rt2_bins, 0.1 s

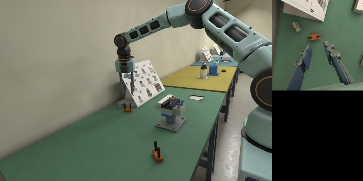R 652 -130 153, 13 -16 -98, -88 -47 -4, 36. Base. Camera 115 488 400, 58 -76 -30, -80 -59 -8

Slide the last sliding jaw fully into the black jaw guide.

0 147 123 119 123 126 139 189 128 128 128
